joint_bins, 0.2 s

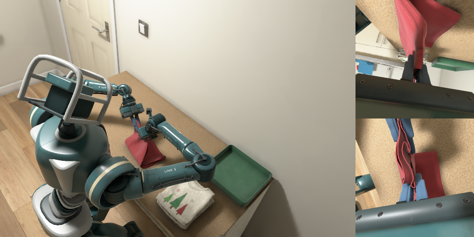R joints 93 32 -94 118 -91 59 9, 377 17 130, 7 47 -88, 98 -21 -4, 7. L joints 69 55 -74 110 -60 62 123, 390 84 130, -18 -75 -64, 98 -21 -3, 7. Torso joints 338. Base. Camera -204 -680 1097, 56 48 -67, 71 -70 9

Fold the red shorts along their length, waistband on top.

125 128 130 120 138 128 118 17 129 122 127 120 131 133 130 15 128 128 128 128
